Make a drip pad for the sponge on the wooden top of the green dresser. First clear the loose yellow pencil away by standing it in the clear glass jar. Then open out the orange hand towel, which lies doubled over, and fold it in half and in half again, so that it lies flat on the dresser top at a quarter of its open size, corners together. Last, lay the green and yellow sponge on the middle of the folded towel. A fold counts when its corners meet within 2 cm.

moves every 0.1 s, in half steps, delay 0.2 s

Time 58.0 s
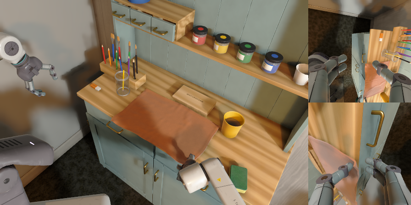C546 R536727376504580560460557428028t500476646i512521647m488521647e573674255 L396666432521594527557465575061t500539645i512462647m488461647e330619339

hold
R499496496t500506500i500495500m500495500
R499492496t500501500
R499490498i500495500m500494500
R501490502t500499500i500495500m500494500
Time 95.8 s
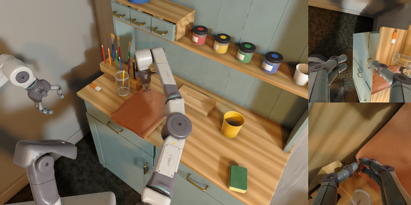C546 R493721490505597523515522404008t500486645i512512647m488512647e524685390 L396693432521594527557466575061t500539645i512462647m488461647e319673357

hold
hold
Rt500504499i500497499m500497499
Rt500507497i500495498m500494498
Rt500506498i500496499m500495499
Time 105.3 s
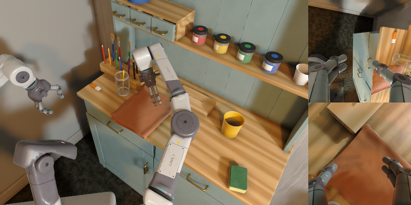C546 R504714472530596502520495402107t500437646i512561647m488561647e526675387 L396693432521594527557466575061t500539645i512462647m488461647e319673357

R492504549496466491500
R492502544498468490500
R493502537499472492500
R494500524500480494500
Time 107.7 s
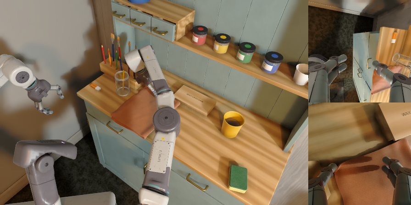C546 R502722484538592510554487417108t500437646i512561647m488561647e517678391 L395693432521594527557466575061t500539645i512462647m488461647e319673357

R503494481
R502496484
hold
hold
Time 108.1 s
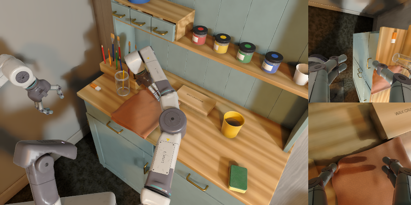C546 R502721481539592510554486417108t500437646i512561647m488561647e521677390 L396693432521594527557465575061t500539645i512462647m488461647e319673357

hold
R500498496
hold
R502500495503498503500
R502504495504496505500
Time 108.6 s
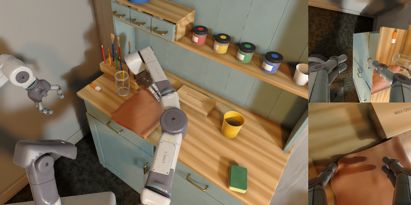C546 R502721480539592510554486417108t500437646i512561647m488561647e522677389 L396693432521594527557465575061t500539645i512462647m488461647e319673357

R502506495507496506500
R502506495506498504500
R502504495503498503500
hold
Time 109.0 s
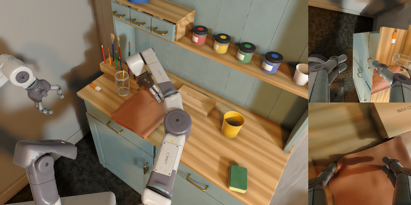C546 R503723480536592514556491418108t500437646i512561647m488561647e527678388 L396693432521594527557465575061t500539645i512462647m488461647e319673357

hold
R500500496t500499500i500503500m500503499
R501500493t500492500i500508500m500510499
R503500492t500490500i500511500m500515499
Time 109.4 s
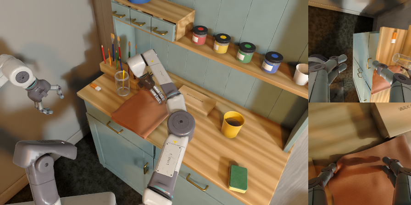C546 R503723480535593516557493418108t500436645i512561647m488561647e528678388 L395693432521594527557465575061t500539645i512462647m488461647e319673357

R505500491t500491500m500514499
R505498491500500500500t500493499m500509499
R505498491t500497499
R503498492500498500500t500501500m500500499
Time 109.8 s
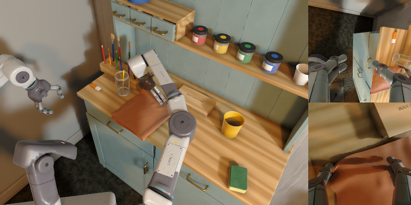C546 R504723479534593516557493418126t500427645i512572647m488576646e529678387 L396693432521594527557466575061t500539645i512462647m488461647e319673357

R503496492m500498500
R501496493500500500500m500497500
Rt500502501m500497501
Rm500497501
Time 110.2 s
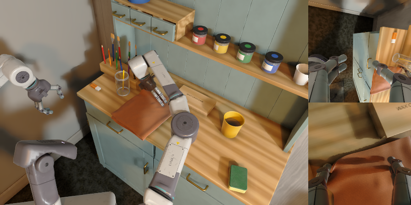C546 R505723478534593516558493419126t500425645i512573647m488578645e531678386 L396693432521594527557465575061t500539645i512462647m488461647e319673357

Rt500502501m500497501
Rm500496501
Rt500502501
R501498497m500497501
R501500497
hold
R501500497m500498501
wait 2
R500494500t500506500i500494500m500493500
R499488503t500511500i500489500m500488500
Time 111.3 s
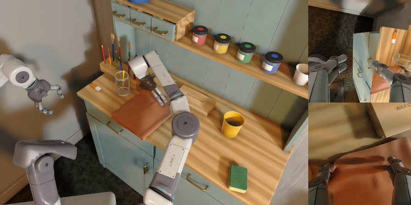C546 R505723478534593516557493418126t500426646i512573647m488573647e532678386 L395693432521594527557465575061t500539645i512462647m488461647e319673357

R495476504t500511500i500489500m500488500
R492462507t500508500i500494500m500498500
R490456508t500501501i500499501m500499501
R490460508t500503501i500497501m500496501
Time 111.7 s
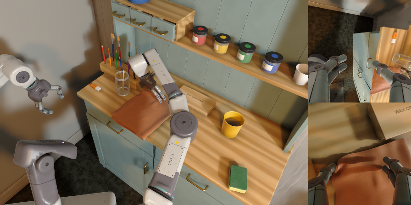C546 R504719479534593516557493418106t500438646i512561647m488561647e529677387 L396693432521594527557466575061t500539645i512462647m488461647e319673357

R494472507t500497499i500499499m500498499
R497482503t500502499i500498499m500497499
Rt500500499i500502499m500502499
Rt500505500i500498500m500498500
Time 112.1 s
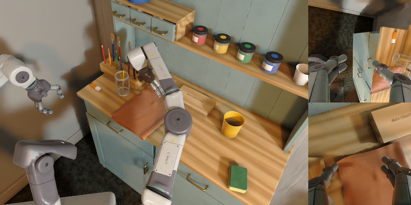C546 R503713481534593516557493418104t500438646i512559647m488559647e524674388 L396693432521594527557465575061t500539645i512462647m488461647e319673357

Rt500501500i500498500m500499500
Rt500501500m500497500
R499496496i500498500
R495496493501504502500t500506500i500493500m500493500
R492494490503508501500t500511500i500488500m500488500
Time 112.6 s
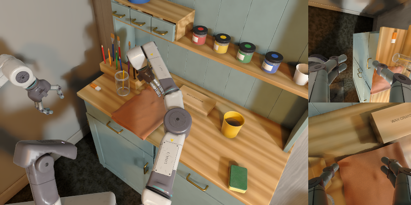C546 R503713481534593516557493418100t500441646i512558647m488558646e524674388 L396693432521594527557465575061t500539645i512462647m488461647e319673357

R485492484504516505500t500510500i500488500m500488500
R478492477505524507500t500508500i500488500m500488500
R474490472506530509500t500505500i500488500m500488500
R470490469506534509500t500505500i500488500m500488500
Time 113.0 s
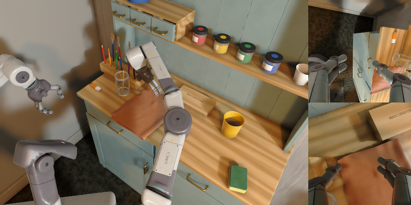C546 R500712479533593515550496414079t500451646i512546647m488546646e525674388 L396693432521594527557465575061t500539645i512462647m488461647e319673357

R470490469506536509500t500506500i500488500m500488500
R470490469506534510500t500508500i500488500m500488500
R470490467508534510500t500509500i500488500m500488500
R470492469507534508500t500512500i500495500m500495500
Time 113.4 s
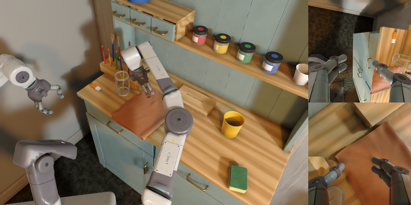C546 R494711473530595511527503404058t500457646i512533647m488532647e526674387 L396693432521594527557465575061t500539645i512462647m488461647e319673357

R468492470506534509500t500512500i500495500m500495500e492498501
R466496468506534510500t500512500
R463496467506534510500t500502499i500496499m500496499
R463498467506536510500t500502500i500499500m500499500
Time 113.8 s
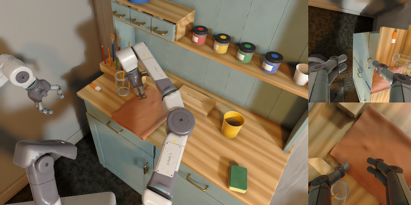C546 R488710468527596510504509400039t500469646i512525647m488524647e526673387 L396693432521594527557466575061t500539645i512462647m488461647e319673357

R461500468506536510500t500503499i500499500m500499500
R461500468506534509500t500507499i500497500m500497500
R463498467506534509500t500501500i500500501m500501500
R463498467506534510500t500503500i500498500m500498500
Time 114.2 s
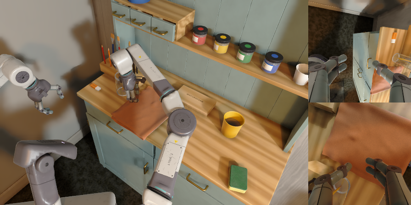C546 R479710461522597508475514404030t500475645i512522646m488522646e528674386 L396693432521594527557465575061t500539645i512462647m488461647e319673357

R463500467506534510500t500500501i500501500m500502500e494498502
R461500468506534510500m500501500e497490497
R461498468506534510500t500499500e494492500
R463500467506534510500i500501500
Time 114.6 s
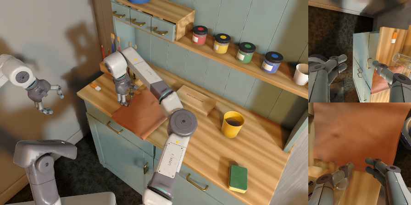C546 R471711454517598508450515415026t500478646i512521647m488521646e528673386 L396693432521594527557466575061t500539645i512462647m488461647e319673357

R464500469506534509500
R464498469506534509500
R466498468506532509500
R469498471506528509500
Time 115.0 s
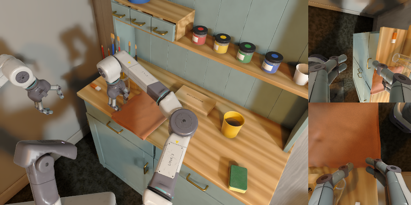C546 R463711448513599509431515429028t500477645i512522647m488522646e529673386 L395693432521594527557466575061t500539645i512462647m488461647e319674357

R479498480505520507500
R487500488503512503500
R495498493501506502500
hold
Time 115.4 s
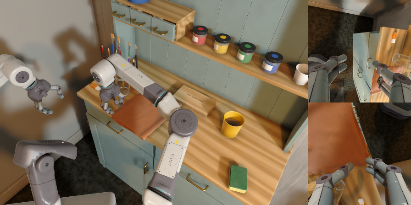C546 R457712443509599511418514445028t500477645i512522647m488522646e529673386 L395693432521594527557465575061t500539645i512462647m488461647e319674358

hold
hold
R498502494504498494500t500496500i500504500m500504500
R495506493510494487500
